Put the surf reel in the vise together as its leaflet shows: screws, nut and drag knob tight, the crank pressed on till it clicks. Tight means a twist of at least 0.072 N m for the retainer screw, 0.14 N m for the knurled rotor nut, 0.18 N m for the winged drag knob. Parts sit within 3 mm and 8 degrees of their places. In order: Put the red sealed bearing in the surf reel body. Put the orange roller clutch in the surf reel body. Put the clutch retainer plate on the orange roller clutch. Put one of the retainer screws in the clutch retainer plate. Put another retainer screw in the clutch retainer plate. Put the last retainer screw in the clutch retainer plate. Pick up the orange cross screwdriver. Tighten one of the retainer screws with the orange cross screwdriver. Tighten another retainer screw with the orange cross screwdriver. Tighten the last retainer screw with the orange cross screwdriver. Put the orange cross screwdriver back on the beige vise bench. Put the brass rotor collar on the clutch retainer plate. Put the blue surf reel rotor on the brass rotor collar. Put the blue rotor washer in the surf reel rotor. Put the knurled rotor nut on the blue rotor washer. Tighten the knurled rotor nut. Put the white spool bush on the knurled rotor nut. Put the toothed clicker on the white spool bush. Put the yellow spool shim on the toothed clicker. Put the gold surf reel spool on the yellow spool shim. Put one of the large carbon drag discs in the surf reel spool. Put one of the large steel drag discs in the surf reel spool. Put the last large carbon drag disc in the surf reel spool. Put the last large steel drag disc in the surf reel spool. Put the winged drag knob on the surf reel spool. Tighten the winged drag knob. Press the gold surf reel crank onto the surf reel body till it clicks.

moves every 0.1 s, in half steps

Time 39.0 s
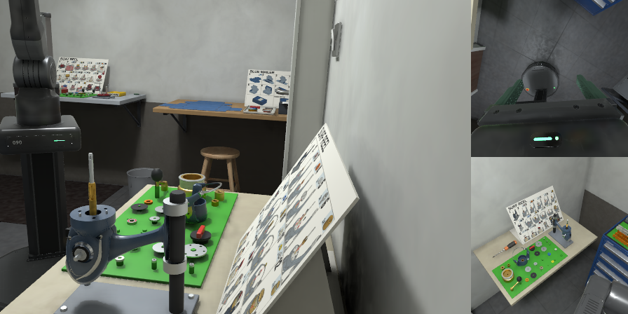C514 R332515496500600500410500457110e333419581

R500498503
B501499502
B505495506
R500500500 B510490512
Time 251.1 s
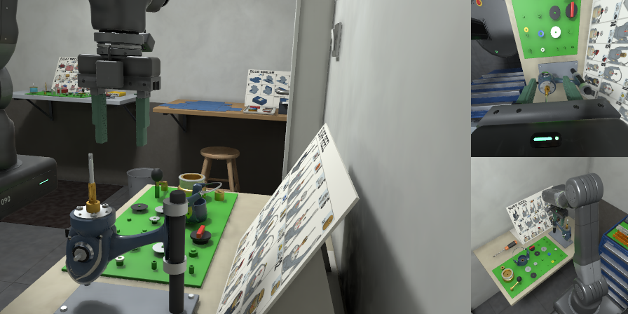C514 R459537405500600499599500486064e399424450

R540546610
R540546608500498500507
R540550608
R540552610
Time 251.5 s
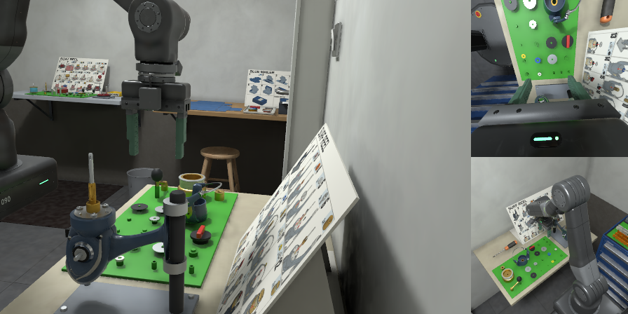C514 R468548429500600499599500487074e406426458

R535550614
R532548614503498500500
R530546613
R528544606
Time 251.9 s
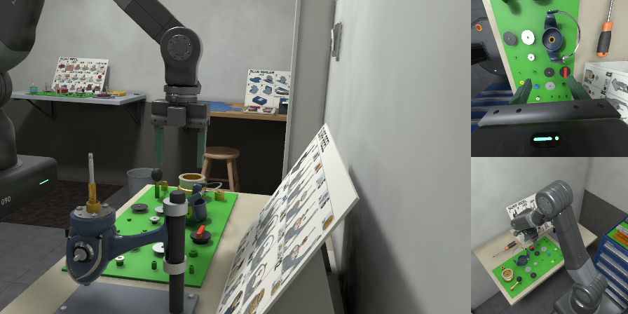C514 R475559453500600500599500488074e415430468

R525542597501498498500
R521540581
R514540554
R508538528
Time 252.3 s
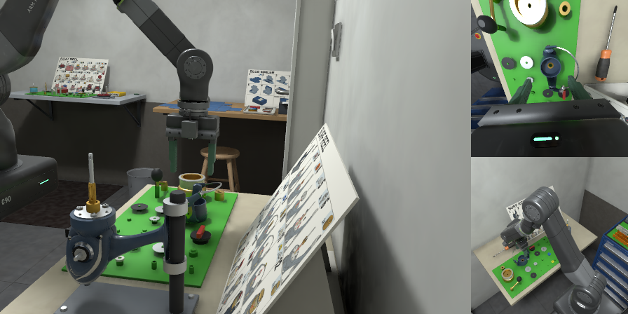C514 R480568468500600500599500489074e423435477

R504530511
R500518503
R498508499
R497502497
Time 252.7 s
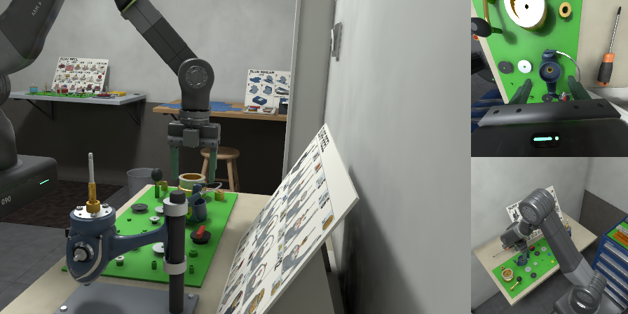C514 R480572469500600500599500489074e426438478

hold
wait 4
R497498497
hold
hold
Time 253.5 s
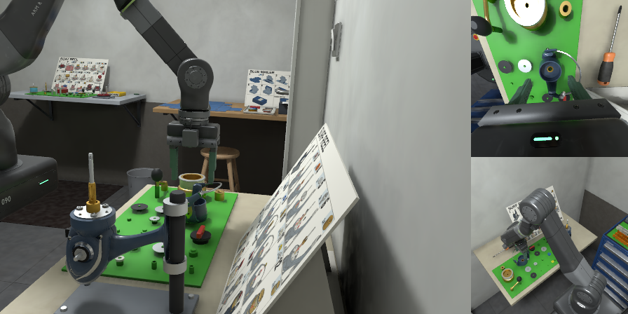C514 R480571469500600500599500489074e426438478

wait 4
R500512497
R501526498
R501534498500498500500
R500534500
